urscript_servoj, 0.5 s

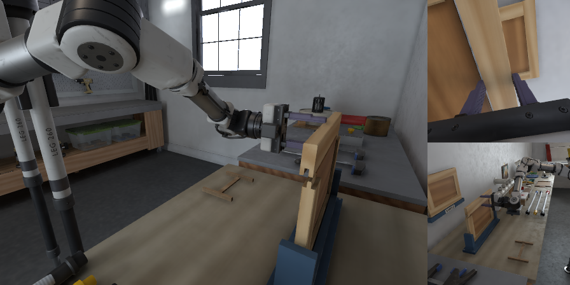R joints -14 107 -122 91 -159 94 31, 803 430 1071, 100 0 0, 0 0 100, 49. Torso joints 682. Base. Camera 872 -63 1188, -55 78 -30, 82 57 0
servoj([-0.2437, 1.8612, -2.1348, 1.5868, -2.7712, 1.6384, 0.5451])
rq_move(140)
set_torso([0.682])
set_base([0.000, 0.000, 0.0000])

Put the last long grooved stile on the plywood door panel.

servoj([-0.2454, 1.8511, -2.1401, 1.5619, -2.7776, 1.6181, 0.5429])
rq_move(163)
